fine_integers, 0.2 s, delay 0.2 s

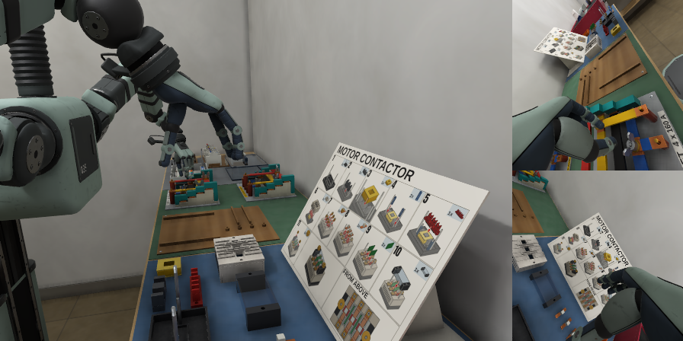R 368 -293 305, -1 0 -100, 95 30 0, 81, tips 13 -10 103, 18 89 104, 3 90 105, -11 90 102. L 305 478 97, 0 -1 -100, -52 85 -1, 9, tips 16 -25 104, 13 -56 105, 5 -37 56, -8 -34 50. Base. Camera 367 -780 394, 16 96 -23, 98 -17 -4
36763,-29328,30451,-18559,-25294,42,8060,1253,-1037,10328,1775,8899,10427,330,8962,10528,-1055,8990,10218,30478,47813,9742,8490,-30172,153,939,1573,-2457,10432,1274,-5593,10516,545,-3719,5599,-849,-3418,5043,0,0,0

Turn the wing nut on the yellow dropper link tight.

36855,-29369,30410,-18552,-25284,28,8060,1251,-1033,10330,1776,8897,10428,329,8961,10529,-1056,8988,10219,33243,46005,10638,17119,-26273,29,1039,1401,-2386,10434,1275,-5490,10516,544,-3728,6029,-849,-3382,5486,6,-12,6
